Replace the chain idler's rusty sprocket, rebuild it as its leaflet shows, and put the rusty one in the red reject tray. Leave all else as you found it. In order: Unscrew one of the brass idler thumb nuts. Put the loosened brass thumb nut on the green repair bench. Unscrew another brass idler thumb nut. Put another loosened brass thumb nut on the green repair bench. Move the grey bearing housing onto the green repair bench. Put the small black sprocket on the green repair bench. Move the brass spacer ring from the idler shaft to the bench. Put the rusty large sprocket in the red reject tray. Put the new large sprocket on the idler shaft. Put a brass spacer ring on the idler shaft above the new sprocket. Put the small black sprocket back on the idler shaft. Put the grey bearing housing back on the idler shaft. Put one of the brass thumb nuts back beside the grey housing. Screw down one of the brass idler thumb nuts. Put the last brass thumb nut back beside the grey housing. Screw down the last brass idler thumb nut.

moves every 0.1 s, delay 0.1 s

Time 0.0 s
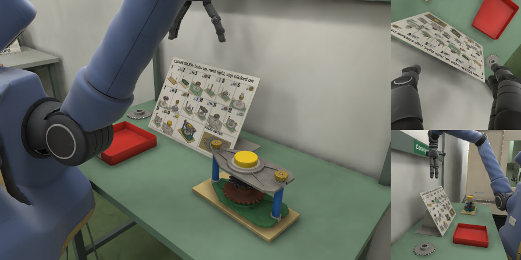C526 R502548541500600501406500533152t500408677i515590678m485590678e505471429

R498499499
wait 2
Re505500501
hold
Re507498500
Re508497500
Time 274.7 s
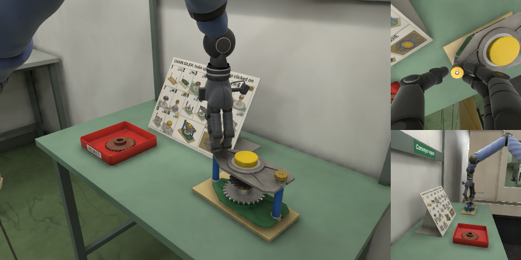C526 R515602444499600500531500405032t500472676i515527678m485527678e493459352

R499499500500460500500
R499498499501468500500
R499498499501481500500
R499498499500492500500
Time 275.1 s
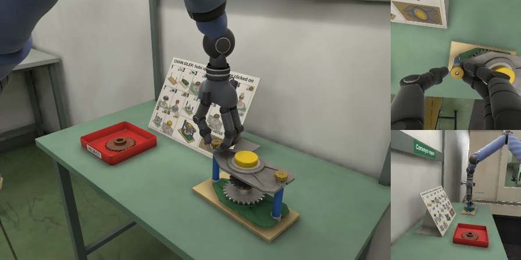C526 R515602444499600500576500435032t500472676i515527678m485527678e491456355

hold
hold
Rt500501500i500499500m500499500
Rt500509500i500490500m500491500
Rt500511500i500488500m500489500
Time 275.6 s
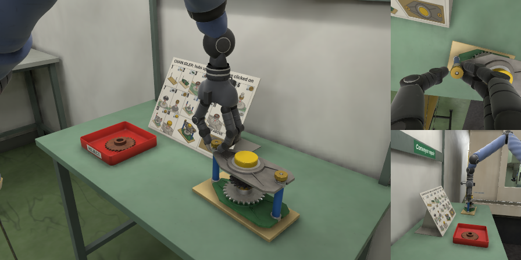C526 R515602444499600499578500438032t500472676i515527678m485527678e491455355

Rt500502500i500499500m500499500
Rt500508496i500495497m500494497
Rt500520490i500486493m500485493
Rt500528486i500478491m500478491
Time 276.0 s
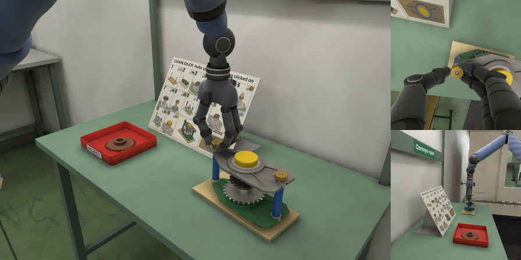C526 R515602444499600499578500438021t500478676i515521678m485522678e491455355

R499498500500504500500
R499498500500510500500i500479492m500479492
R499497501500521500500
R499497501500532499500
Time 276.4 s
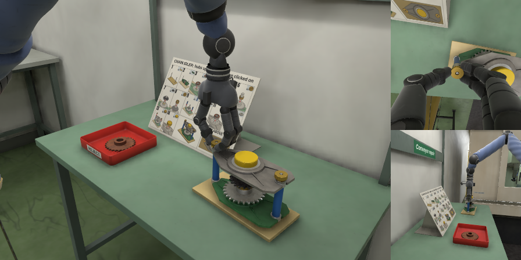C526 R515602444499600499574500433017t500480675i515519677m485520677e492456355

R500497501500540499500
R500497500501546500500
R500498500501548500500
R500498500500548500500
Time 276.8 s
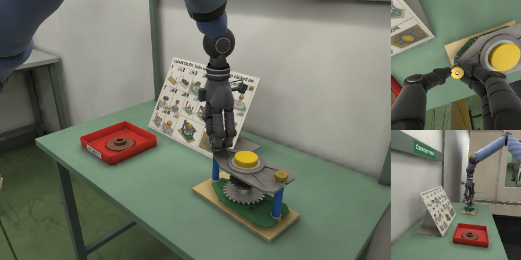C526 R515602445499600500525500403017t500480675i515520677m485520677e493459353

R500497500500549500500
R500497500500548500500
R500497499500548500500
R500497499500548500500
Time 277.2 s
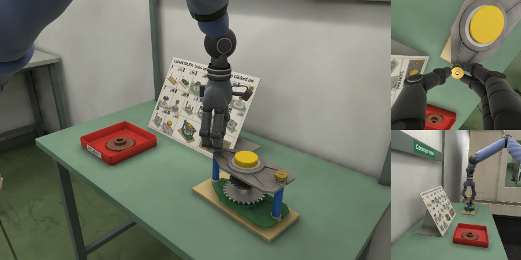C526 R515602445499600500454500411017t500480675i515520677m485520677e495463350

R499497499500548499500
R499497499500549499500
R499498498500548500500
R499498498500549500500
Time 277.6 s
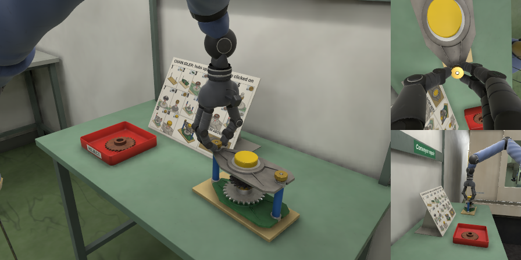C526 R516602445500600500407500464017t500480675i515520677m485520677e497467348

R499498498500548500500
R499498498500548500500
R499498498500546500500
R498498498500544499500
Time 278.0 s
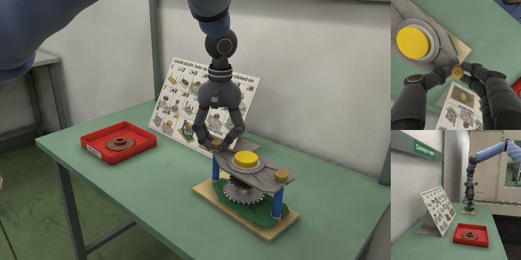C526 R516603444500600501407500536017t500480675i515519677m485520677e498471345

R498497498499541499500
R498497499499538500500
R498497499500535500500
R498497499500533500500
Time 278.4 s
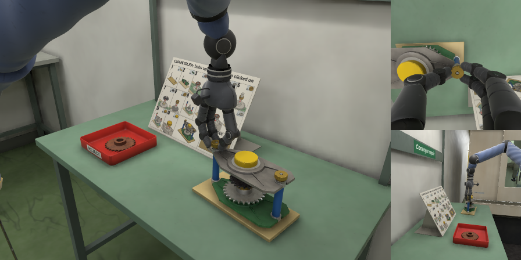C526 R516603444500600500446500584017t500480675i515519677m485520677e499474344

R498497499500531500500
R498497499500530500500
R498498499500529500500
R498498499500527500500
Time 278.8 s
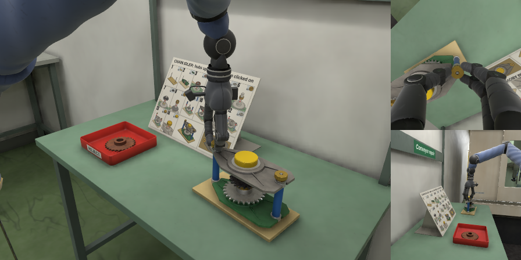C526 R516602444500600500490500600017t500480675i515520677m485520677e500476342

R498497500500525500500
R498498500499524500500
R498498500499523500500
R498498500500521500500
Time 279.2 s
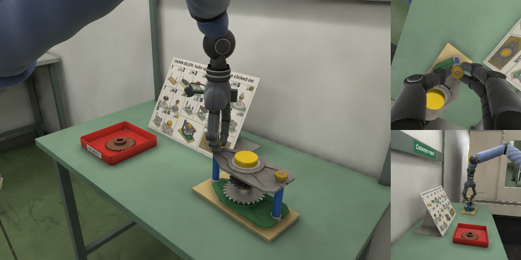C526 R515603444500600500529500596017t500480675i515520677m485519677e501478342

R498498500500514500500
hold
hold
hold
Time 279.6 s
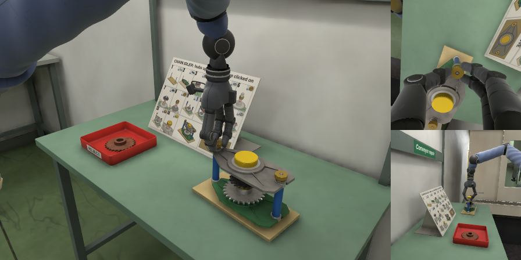C526 R515603444500600500549500587017t500480675i515519677m485520677e501479342

hold
R499497500500497500500t500517493i500486495m500486495
R499497500500493500500t500504499i500496499m500497499
R499498500500483500500t500499500i500501500m500501500
R499498500500471500500t500498500i500502500m500502500e501500502
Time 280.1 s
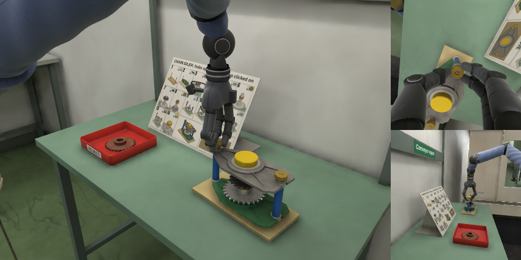C526 R515602444500600500544500590018t500479675i515520677m485520677e501478342

R500498500500461500500t500497500i500503500m500503500
R500498500500455500500i500503500m500503500
R500498500500452500500t500499499
R499499500500451500500i500502500m500502500
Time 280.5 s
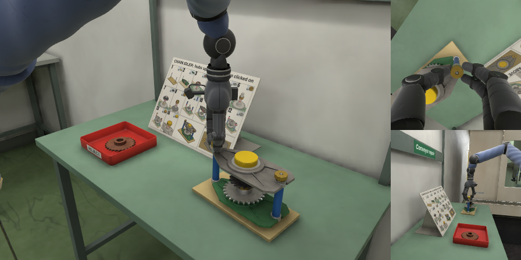C526 R515602444500600500491500600025t500476676i515523678m485523677e501476343

R500499500500452500500t500498500i500502500m500502500
R500498500500454499500t500498501
R500498500501461499500t500498501
R499498500500471500500t500498501i500501500m500501500
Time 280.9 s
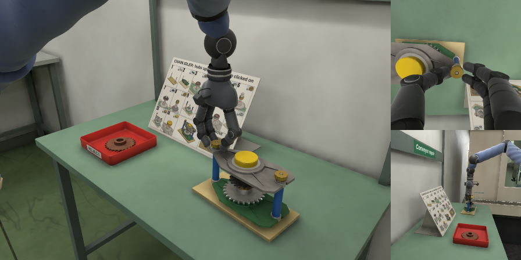C526 R516602444500600500427500568029t500474675i515525678m485525678e499473345

R499498500500484500500
hold
Ri500501500
Rt500499500
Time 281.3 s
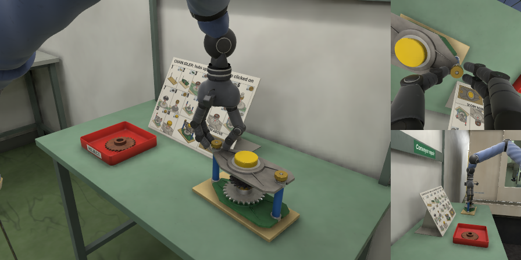C526 R516602444500600500411500546031t500472676i515526678m485526678e498471345

Rt500504500i500496500m500497500
Rt500511500i500489500m500489500
Rt500511500i500489500
Rt500502499i500499499m500499499
Rt500512494i500492496m500493496
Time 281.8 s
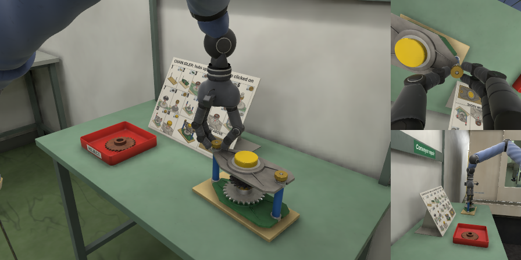C526 R516602444500600500411500546020t500478677i515521679m485520678e498471345

Rt500523488i500484492m500485493
R499499500500502500500t500528486i500480491m500480492
R498498499500510500500t500526487
R499498498500520500500t500527487i500479492m500480492
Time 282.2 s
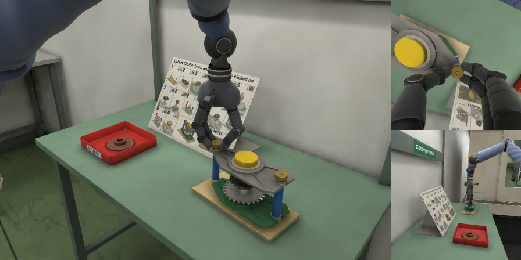C526 R516602444500600500412500547017t500480675i515520677m485519677e499471345

R499498498500524500500
R498498499500525500500
R498498499500525500500
R498498499500525500500
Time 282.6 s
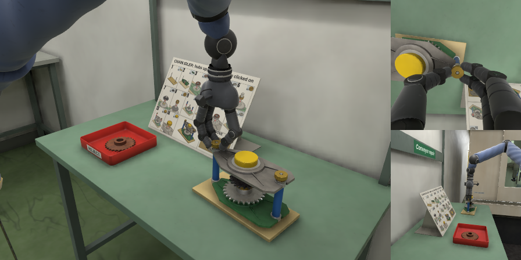C526 R516602444500600500432500573017t500480675i515520677m485519676e499473344

R498498499500525500500
R498498499500525500500
R497497499499525500500
R497497499499525500500
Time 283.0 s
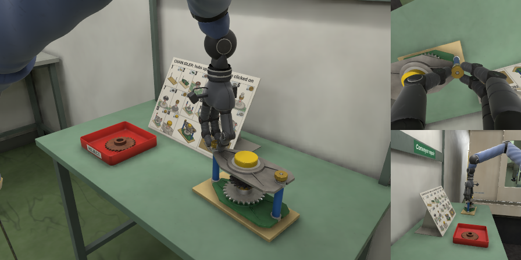C526 R516602444500600501464500593017t500480675i515520677m485519676e500475343

R497498499500524500500
R497498499500524499500
R497498499500525500500
R498498500500523500500
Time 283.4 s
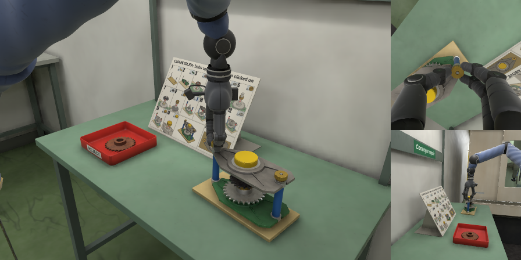C526 R515602444501600500500500600017t500480675i515520677m485519677e500476342

R498498500500514500500
hold
hold
hold
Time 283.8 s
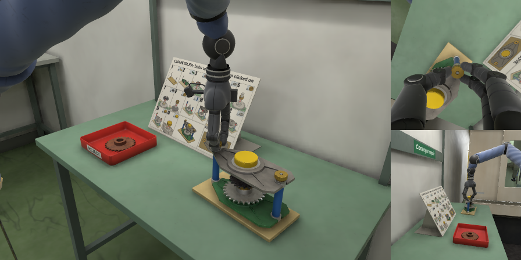C526 R515602444501600500523500597017t500480675i515520677m485519677e501477342

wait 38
Rt500526488i500478491
hold
hold
hold
R498498500500497500500t500521491i500482493m500484494
R499498501500492500500t500508497i500493498m500494498
R499498501499482500500t500499500i500501500m500501500
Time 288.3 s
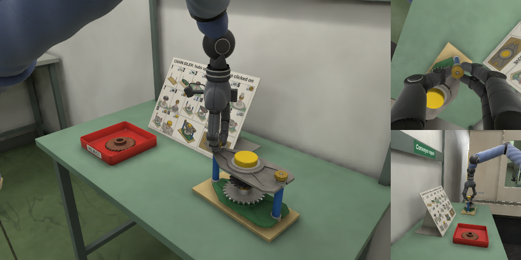C526 R515602444501600500521500598017t500480675i515520677m485519677e501477342

R499498500499471500500t500498500i500502500m500502500e502501503
R499498500500461500500t500498500i500503500m500503500
R499498500500456500500t500498500i500503500m500503500
R499498500500454500500
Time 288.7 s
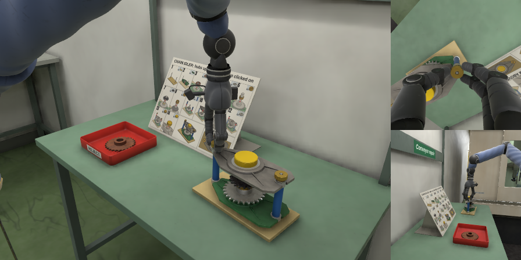C526 R515602444500600500481500598023t500477676i515522677m485522677e500476343

R500498500500454500500
R500498500500454500500t500500499
R500499500500453500500t500499500m500501500
R500499500500453500500t500498500i500501500m500502500
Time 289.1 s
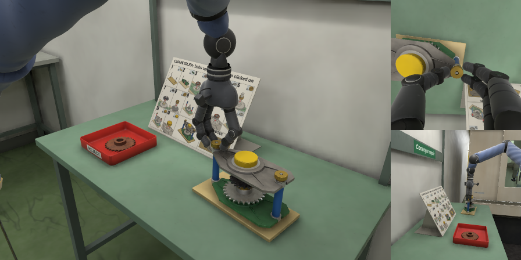C526 R515602444500600500422500563026t500475676i515524677m485523677e499473344

R499498501501454500500
R498498501501453500500t500498501i500502501m500502501
R498499500500453500500t500498501
R499499500500453500500
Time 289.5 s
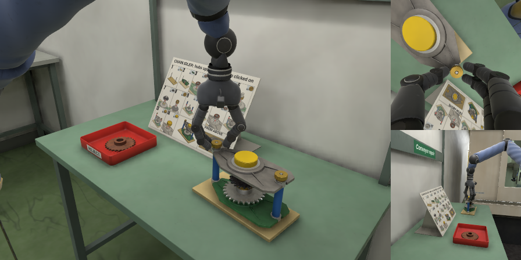C526 R515602444500600501400500497029t500474676i515525678m485525677e498469346

R499498501500452500500i500501500m500501500
R498498500500451500500
R498498500501451500500
R498498500501456500500
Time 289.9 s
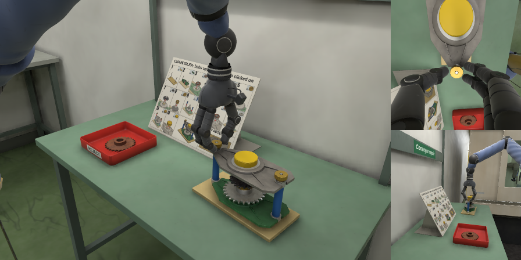C526 R515602444499600500427499431032t500472676i515527678m485527678e496465349

R499498500500465500500
R499499500500478500500
R499499500501491500500
hold
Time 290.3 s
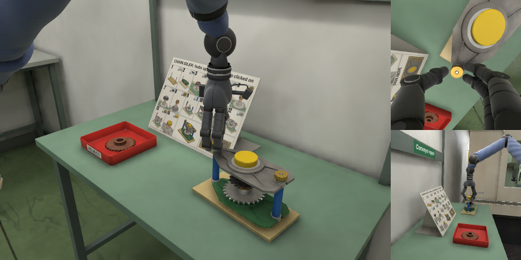C526 R515602445499600500472500404032t500472677i515527678m485527678e495462351

R499498499500500499500
hold
hold
Rt500508500i500492500m500492500
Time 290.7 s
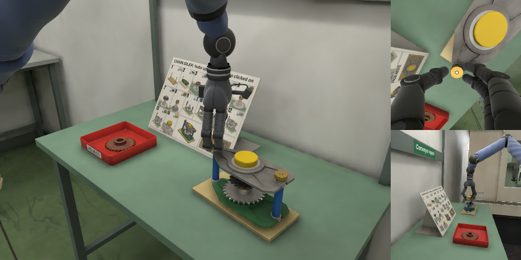C526 R515602445500600500474500404032t500472676i515527678m485527678e494462351

Rt500512500i500488500m500489500
Ri500489500m500489500
Rt500507497i500495498m500496498
Rt500518491i500487493m500488494
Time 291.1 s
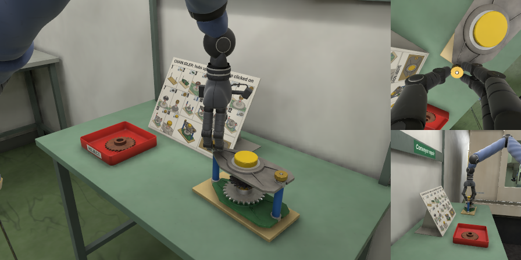C526 R515602445500600500473500404020t500478678i515521679m485521679e494462351

Rt500528485i500479490m500480491
R499498499500503500500t500528485m500480491
R499498499500508500500t500529486i500477491m500478492
R500498500500518500500m500478491
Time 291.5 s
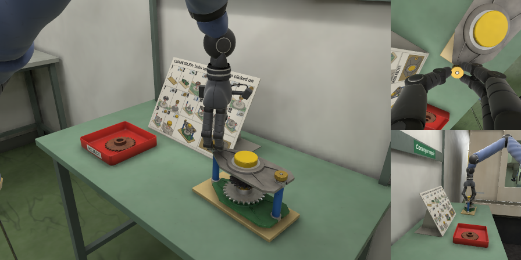C526 R515602445500600500472500404017t500480676i515520677m485520677e495462351

R500497499500530500500t500528486
R500498499500539500500
R500498499500544500500
R500498498500547500500
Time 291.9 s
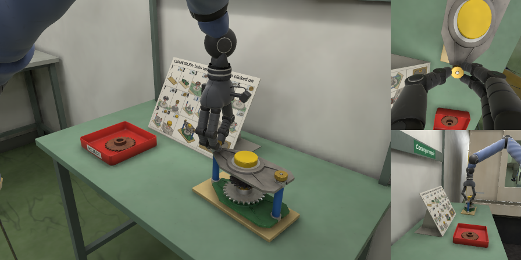C526 R515602445499600500436500424017t500480676i515520678m485520677e496465350

R500498498500548499500
R500498498500548499500
R499498498500547500500
R499498498500548500500
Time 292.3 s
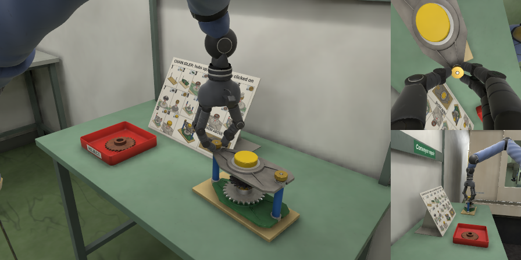C526 R516602445500600500401500485017t500480676i515520678m485520677e497468347

R499498498500548499500
R498498498500547499500
R498498498500544500500
R498498498500541500500
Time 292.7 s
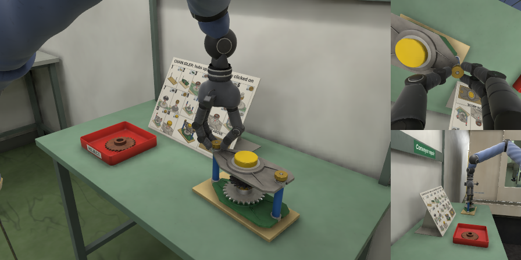C526 R516602444500600500416500554017t500480676i515520678m485520677e499472345

R498498498500539500500
R497498498500537500500
R497498498500534500500
R497498498499531500500
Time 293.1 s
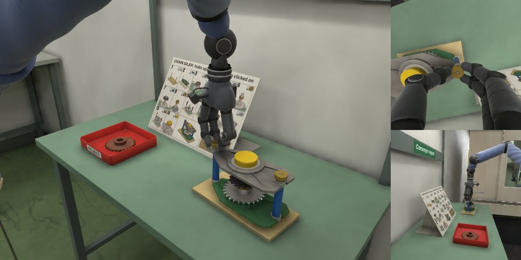C526 R516602444500600501460500592017t500480676i515520678m485520677e499475343

R497498499499530500500
R497498499500529500500
R497498499500527500500
R497498499500526500500
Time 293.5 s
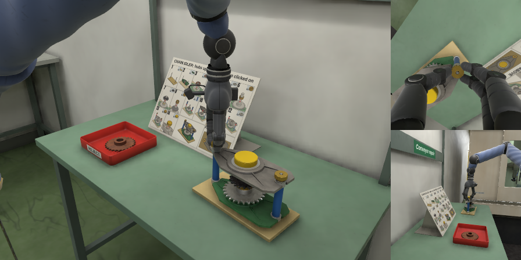C526 R515602444500600500505500600017t500481676i515520678m485520677e500477342

R498498500499525500500
R498497500499523500500e505508500
R498497500500522500500
R498498499500516500500
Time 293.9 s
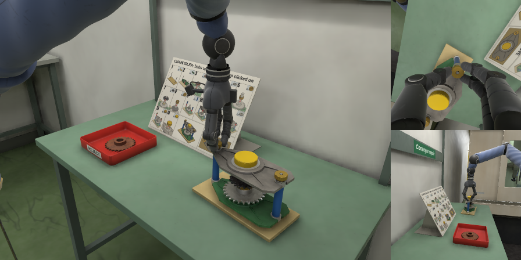C526 R515602444500600500540500591017t500481676i515520678m485520677e501479342

R498497499500508500500
hold
hold
R499498499500500500500
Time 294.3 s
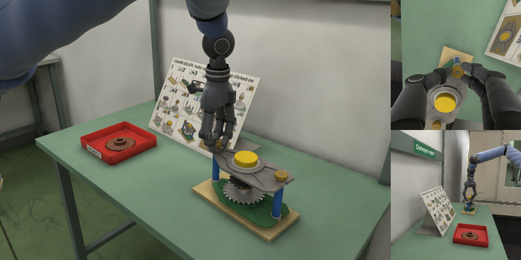C526 R515602443500600500554500584016t500481676i515520678m485519677e501480341

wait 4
R498499500t500516494i500486495m500488496
Rt500501500i500499500m500499500
Rt500499500i500501500m500501500
R499497499t500498500i500503500m500502500
